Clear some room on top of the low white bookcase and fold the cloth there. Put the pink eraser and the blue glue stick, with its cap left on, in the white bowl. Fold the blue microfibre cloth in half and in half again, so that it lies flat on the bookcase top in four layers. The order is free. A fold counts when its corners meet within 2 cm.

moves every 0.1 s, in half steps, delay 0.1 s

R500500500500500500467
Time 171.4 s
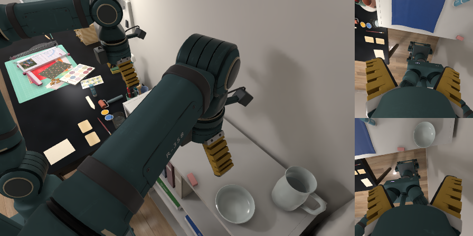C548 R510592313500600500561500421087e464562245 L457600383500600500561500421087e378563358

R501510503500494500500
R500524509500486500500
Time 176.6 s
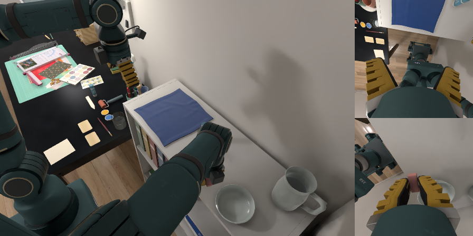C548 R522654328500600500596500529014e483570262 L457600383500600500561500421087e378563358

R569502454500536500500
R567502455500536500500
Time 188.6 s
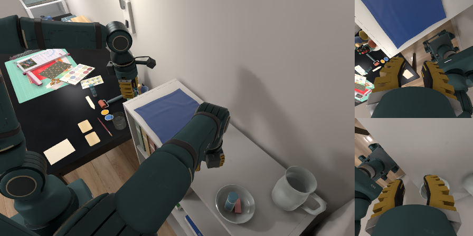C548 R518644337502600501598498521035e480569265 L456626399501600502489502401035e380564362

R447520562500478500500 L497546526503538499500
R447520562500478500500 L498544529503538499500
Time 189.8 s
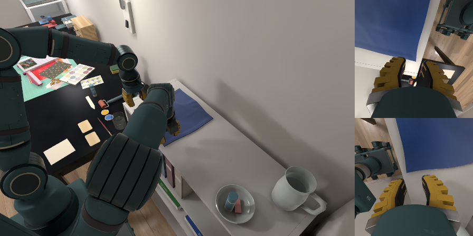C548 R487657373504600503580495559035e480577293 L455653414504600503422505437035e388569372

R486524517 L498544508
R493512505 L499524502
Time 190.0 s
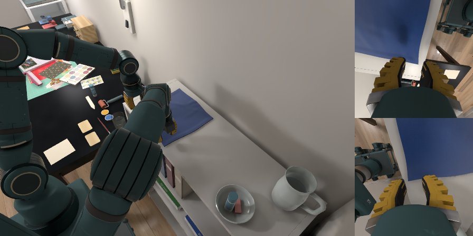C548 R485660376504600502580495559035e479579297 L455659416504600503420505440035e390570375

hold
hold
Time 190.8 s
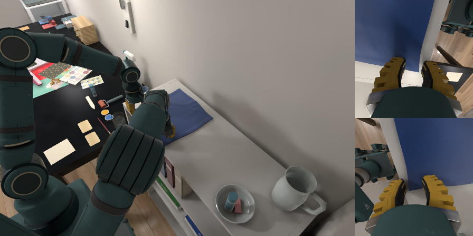C548 R484668377504600502580495559035e480581300 L455668416504600503420505440035e392572377

hold
R499506497500498500500
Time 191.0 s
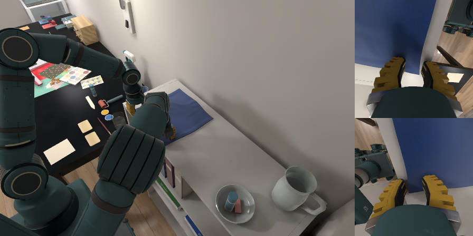C548 R484669377504600503580495559035e480581301 L455669416504600503420505440035e393573378

R500506500 L500504500500500500500
hold
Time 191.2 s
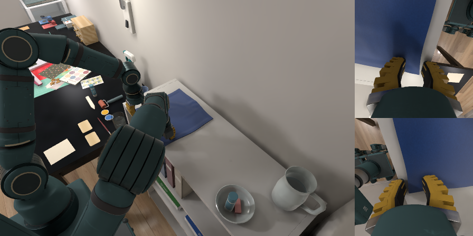C548 R484669377504600503580494560035e480581301 L455669416504600503420505440035e393573378

hold
R503504502500500500490 L503504502499500502490
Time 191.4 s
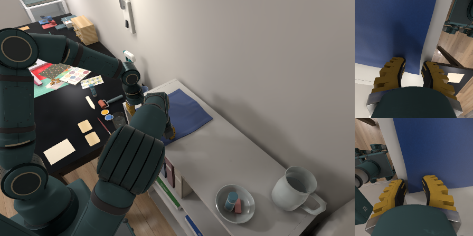C548 R484669377504600503580494560035e480581301 L455669416505600503420506440035e393573378

R507504504500500500481 L506504506499500502481
R510504506 L509504508
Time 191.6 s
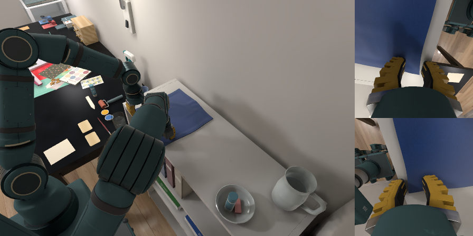C548 R484669377504600504580494560035e480581301 L455669416504600503420505440036e393573378

R513506510499500502474 L511504509500500500474
R513506510 L509504508
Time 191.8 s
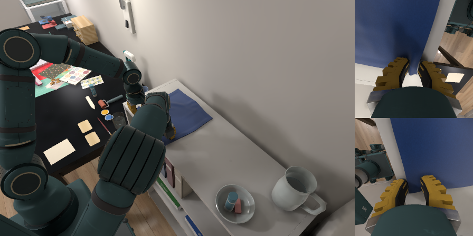C548 R485669378504600504580494560017e481582301 L456669417504600503420505440013e394573379

R509504505500500500494 L508504507500500500494
R509502505500500500494 L509504508500500500494
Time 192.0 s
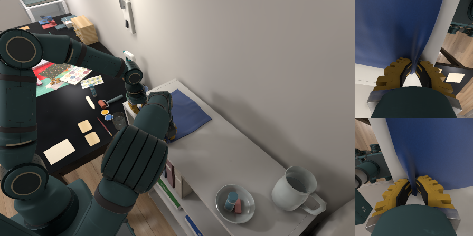C548 R486669379504600503580495560007e481582302 L457669418504600503420505440007e395574379

R510502506 L510504506
L509504505
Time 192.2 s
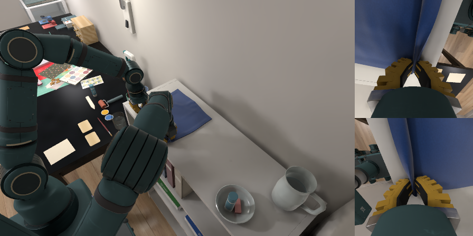C548 R486669379504600504580495560005e481583302 L457669418504600503420505440005e395574379

R503500502 L503500502
R495488497498500499490 L495488497500500500490
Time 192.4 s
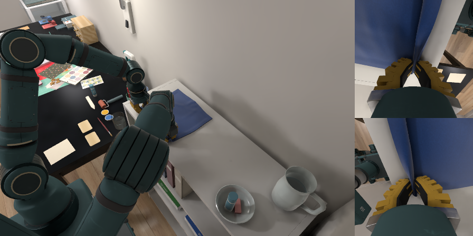C548 R487669379504600504580495560005e482583302 L458669419504600503420505440005e396575380

R487474490 L487474490
R472472480500500500500 L474470481
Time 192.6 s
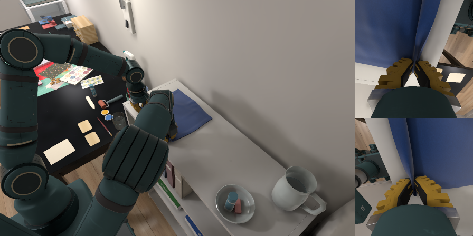C548 R487668379504600503580495560002e481583302 L458668418504600503420505440002e395574379

R460478469 L460476469
R449488460 L449488460
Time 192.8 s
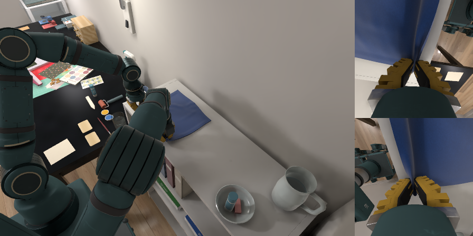C548 R483665377504600503580495560002e480580300 L454665416504600503420505440002e392572377

R446492458 L446494458
R453496465 L453496465
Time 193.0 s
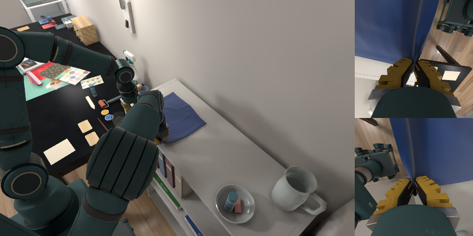C548 R478664373504600503580495560002e478577296 L449664412504600504420506440002e388570374

R465498473 L465498473
R483500486 L482500487
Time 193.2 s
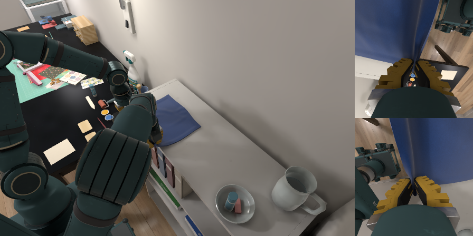C548 R473663369504600503580494560002e476575294 L444663408505600504420506440002e383568371

hold
L500500500
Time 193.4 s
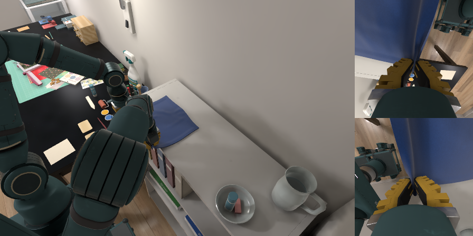C548 R472663368504600503580494560002e475574292 L443663407504600504420506440002e381567369

hold
R502496501 L502496501
